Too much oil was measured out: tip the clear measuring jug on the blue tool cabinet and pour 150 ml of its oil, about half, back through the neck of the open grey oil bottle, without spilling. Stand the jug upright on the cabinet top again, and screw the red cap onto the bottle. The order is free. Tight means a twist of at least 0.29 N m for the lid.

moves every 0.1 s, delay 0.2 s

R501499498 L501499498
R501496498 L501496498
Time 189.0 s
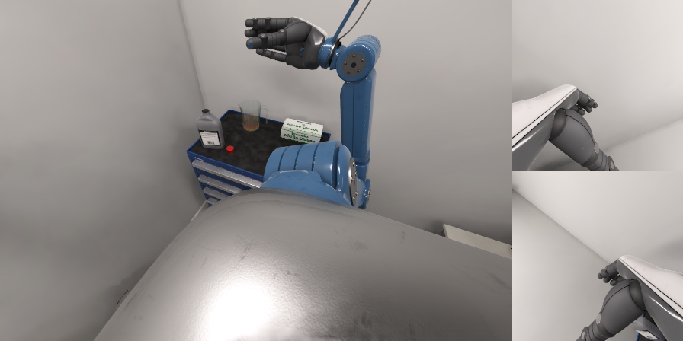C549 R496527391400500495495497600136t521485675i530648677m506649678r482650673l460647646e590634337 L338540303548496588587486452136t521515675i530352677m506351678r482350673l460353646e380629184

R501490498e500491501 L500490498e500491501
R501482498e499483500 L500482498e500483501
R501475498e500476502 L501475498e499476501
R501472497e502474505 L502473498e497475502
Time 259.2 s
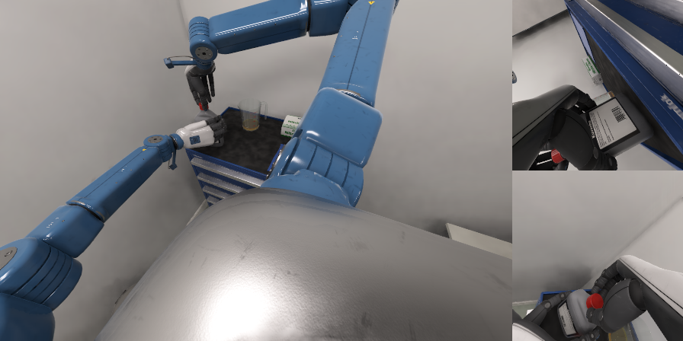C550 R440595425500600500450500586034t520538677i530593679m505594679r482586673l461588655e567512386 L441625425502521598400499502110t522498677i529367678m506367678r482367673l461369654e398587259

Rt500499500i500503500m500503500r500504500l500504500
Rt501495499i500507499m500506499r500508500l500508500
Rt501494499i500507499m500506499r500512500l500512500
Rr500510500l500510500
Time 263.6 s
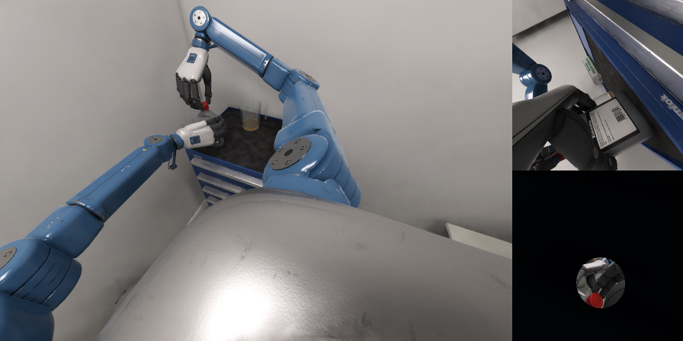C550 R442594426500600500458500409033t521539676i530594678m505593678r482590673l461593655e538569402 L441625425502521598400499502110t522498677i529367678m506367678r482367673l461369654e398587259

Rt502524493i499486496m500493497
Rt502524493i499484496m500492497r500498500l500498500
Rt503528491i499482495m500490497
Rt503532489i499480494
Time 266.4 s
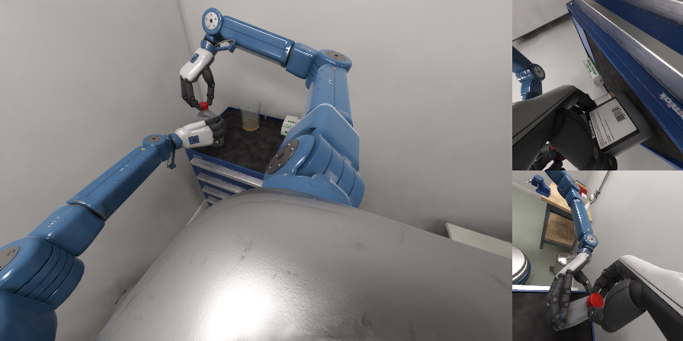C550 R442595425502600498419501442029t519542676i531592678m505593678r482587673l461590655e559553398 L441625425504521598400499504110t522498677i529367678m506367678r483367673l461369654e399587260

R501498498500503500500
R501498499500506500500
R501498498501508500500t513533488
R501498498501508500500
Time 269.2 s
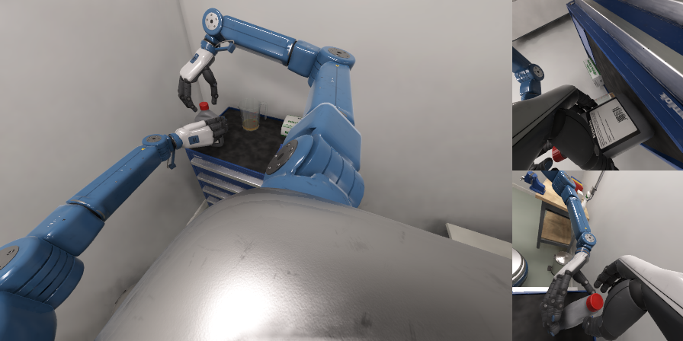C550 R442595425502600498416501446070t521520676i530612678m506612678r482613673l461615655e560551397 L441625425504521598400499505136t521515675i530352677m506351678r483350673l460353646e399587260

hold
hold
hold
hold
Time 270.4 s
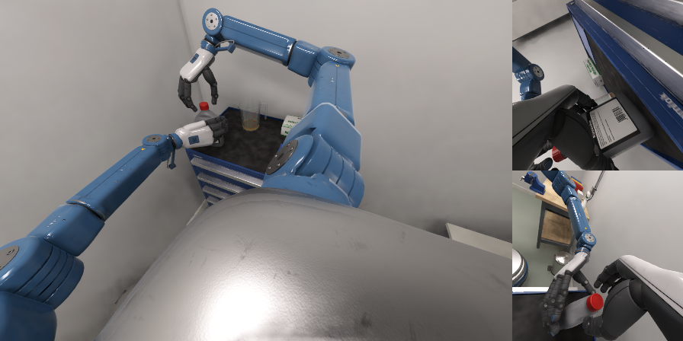C550 R442595425502600498416501446070t521520676i530612678m506612678r482613673l461615655e560551397 L441625425504521598400499505136t521515675i530352677m506351678r483350673l460352645e399587260

R501493498
R502488498
R503483496 L500498496
R503479494 L500498492
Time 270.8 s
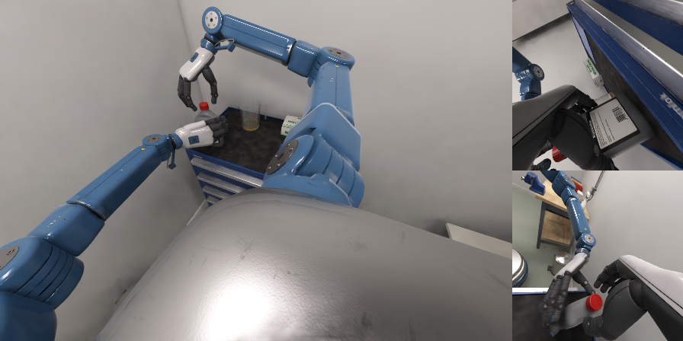C550 R442592425502600498416501446070t521520676i530612678m506612678r482613673l461615655e559552397 L441625425504521598400499505136t521515675i530352677m506351678r483350673l460352645e399587260

R506475489 L499498486
R508474484 L499497480
R512473477 L498496473
R515474472 L497496467500500499500
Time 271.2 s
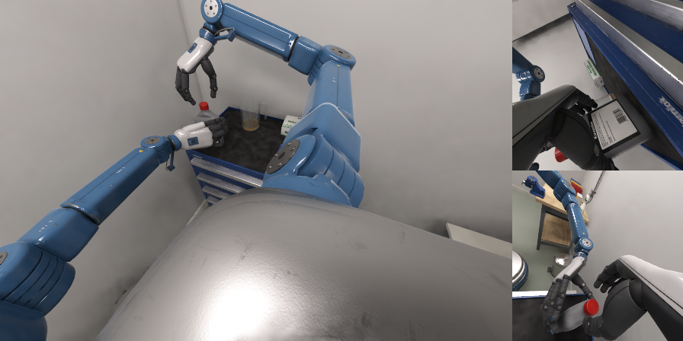C550 R444583421502600499416501445070t521520676i530612678m506612678r482613673l461615655e561549396 L440625420504521598400499504136t521515675i530352677m506351678r483350673l460352645e394587255

R517475469 L494494464500500496500
R518477469 L491491463500499493500
R516480473 L486488463500499489500
R513483478 L482487463500498486500
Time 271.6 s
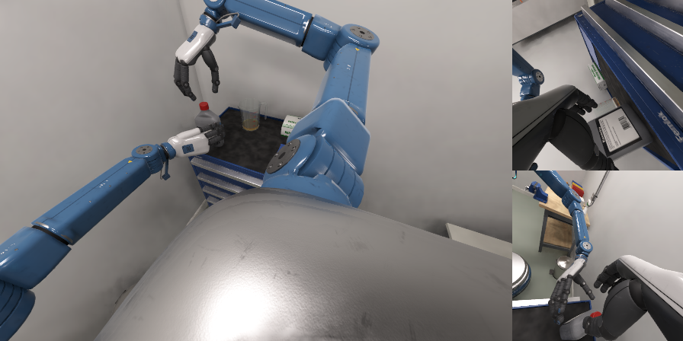C550 R450574410502600500416502445070t521520676i530612678m506612678r482613673l461615655e571535391 L438623407503521598400504502136t521515675i530352677m506351678r483350673l460352645e382588243

R508488485 L479485464500497483500
R505492490 L478484466500497483500
R503496494 L480485470500498484500
L484487475501498487500
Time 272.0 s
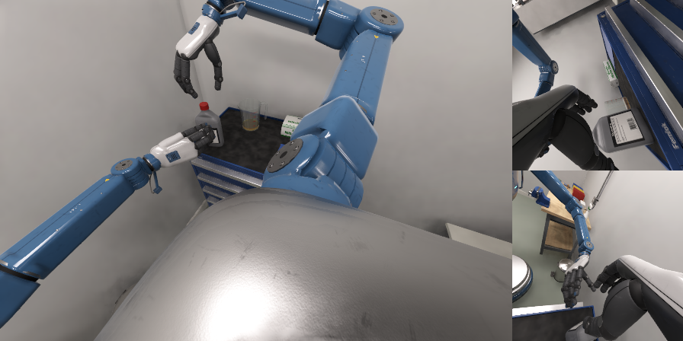C549 R454569404502600499416501446070t521520676i530612678m506612678r482613673l461615655e576529388 L429617392503522598403526498136t521515675i530352677m506351678r483350673l460352645e373596226

L490491482501498491500
L494494489501499494500
L497496495
hold
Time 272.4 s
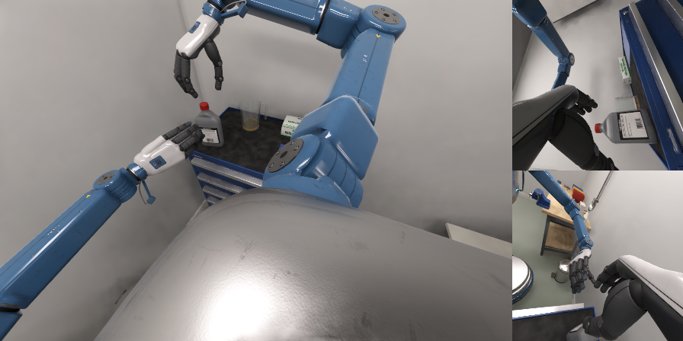C549 R454568404502600498416501446070t521520676i530612678m506612678r482613673l461615655e576529388 L424614385504521598408539495136t521515675i530352677m506351678r483350673l460352645e371602217

hold
hold
hold
hold
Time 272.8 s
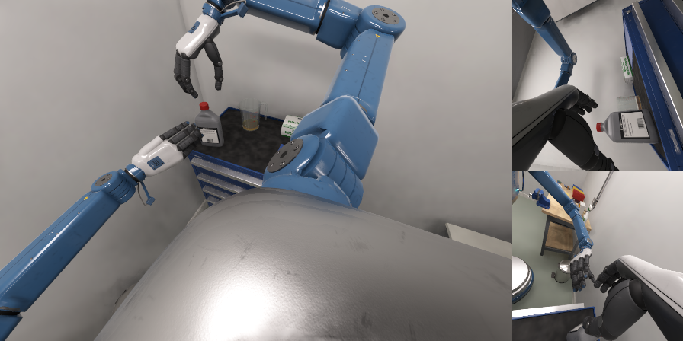C550 R454569404502600498416501446070t521520676i530612678m506612678r482613673l461615655e576529387 L424613384504521598409540496136t521515675i530352677m506351678r483350673l460352645e372602216

hold
hold
hold
hold
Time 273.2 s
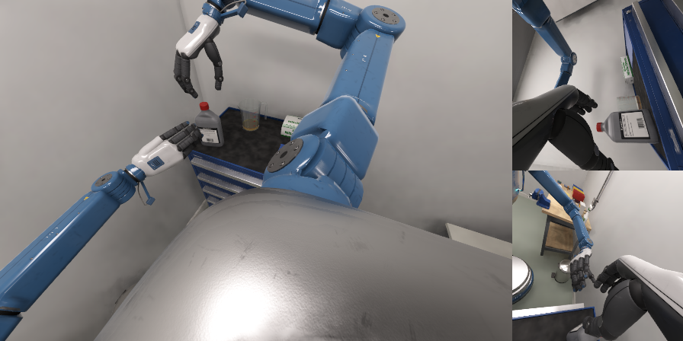C550 R454569404502600498416501446070t521520676i530612678m506612678r482613673l461615655e576529388 L424613384504521598409540496136t521515675i530352677m506351678r483350673l460352645e372602217

hold
hold
hold
hold
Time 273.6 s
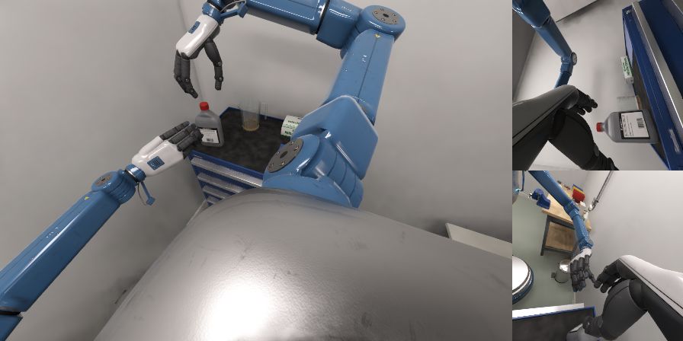C550 R454569404502600498416501446070t521520676i530612678m506612678r482613673l461615655e576529387 L424613384504521598409540496136t521515675i530352677m506351678r483350673l460352645e372602217

hold
hold
hold
hold
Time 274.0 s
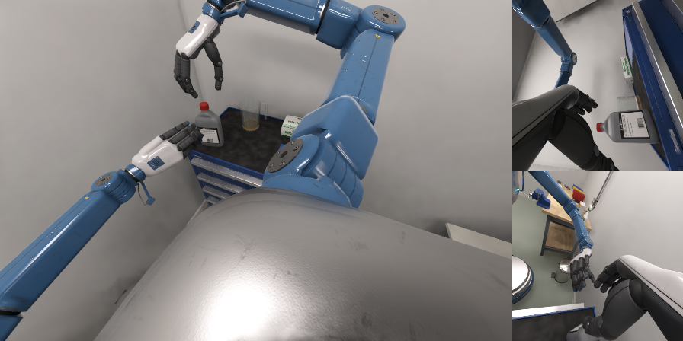C550 R454569404502600498416501446070t521520676i530612678m506612678r482613673l461615655e576529387 L424613384504521598409540496136t521515675i530352677m506351678r483350673l460352645e372602217

hold
hold
hold
hold
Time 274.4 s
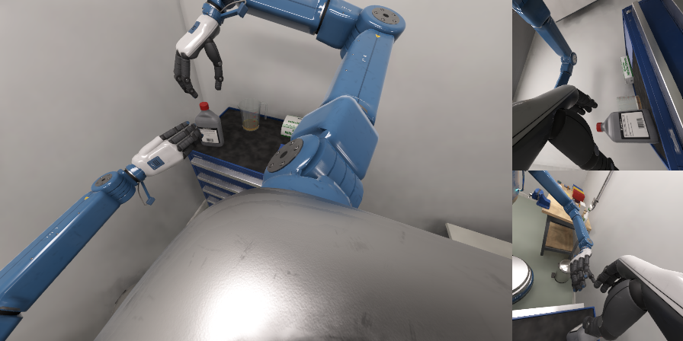C550 R454569404502600498416501446070t521520676i530612678m506612678r482613673l461615655e576529387 L424613384504521598409540496136t521515675i530352677m506351678r483350673l460352645e372602217

hold
hold
hold
hold
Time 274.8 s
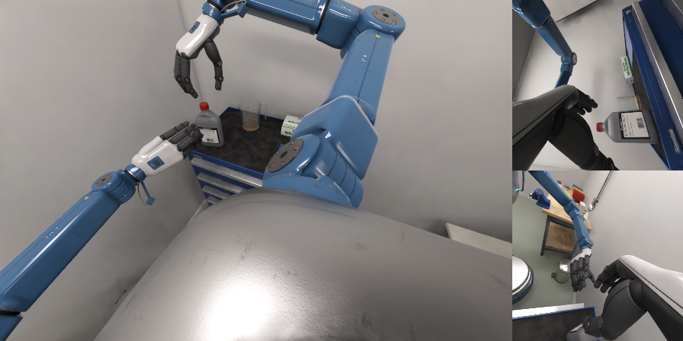C550 R454569404502600498416501446070t521520676i530612678m506612678r482613673l461615655e576529387 L424613384504521598409540496136t521515675i530352677m506351678r483350673l460352645e372602217

hold
hold
hold
hold
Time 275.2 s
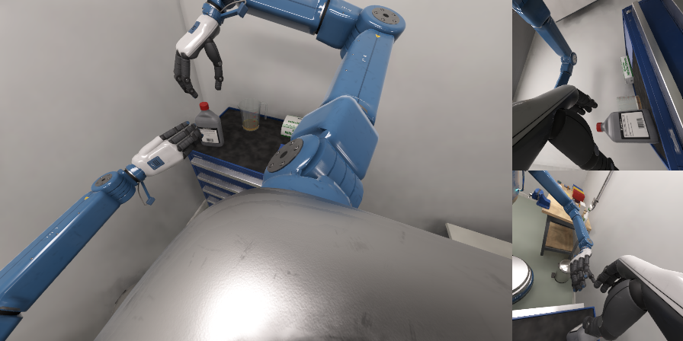C550 R454569404502600498416501446070t521520676i530612678m506612678r482613673l461615655e576529387 L424613384504521598409540496136t521515675i530352677m506351678r483350673l460352645e372602217

hold
hold
hold
hold
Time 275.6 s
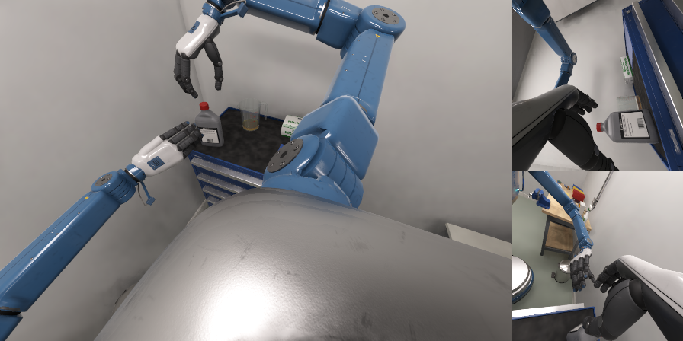C550 R454569404502600498416501446070t521520676i530612678m506612678r482613673l461615655e576529387 L424613384504521598409540496136t521515675i530352677m506351678r483350673l460352645e372602217

hold
hold
hold
hold
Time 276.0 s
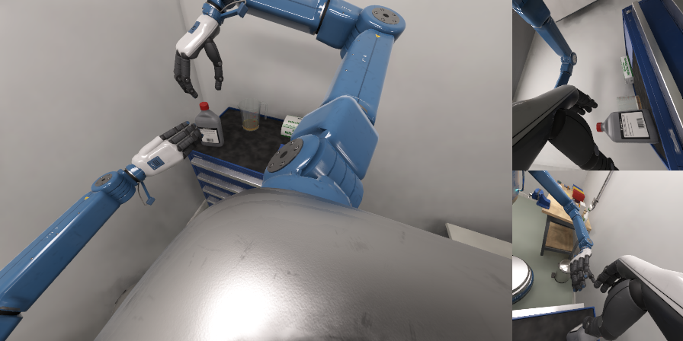C550 R454569404502600498416501446070t521520676i530612678m506612678r482613673l461615655e576529387 L424613384504521598409540496136t521515675i530352677m506351678r483350673l460352645e372602217

hold
hold
hold
hold
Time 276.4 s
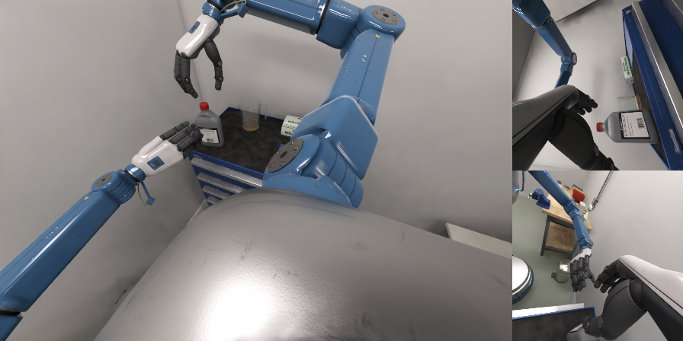C550 R454569404502600498416501446070t521520676i530612678m506612678r482613673l461615655e576529387 L424613384504521598409540496136t521515675i530352677m506351678r483350673l460352645e372602217

hold
hold
hold
hold
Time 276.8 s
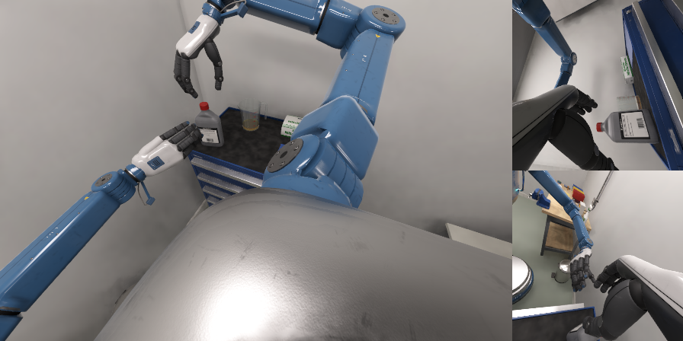C550 R454569404502600498416501446070t521520676i530612678m506612678r482613673l461615655e576529387 L424613384504521598409540496136t521515675i530352677m506351678r483350673l460352645e372602217

hold
hold
hold
hold
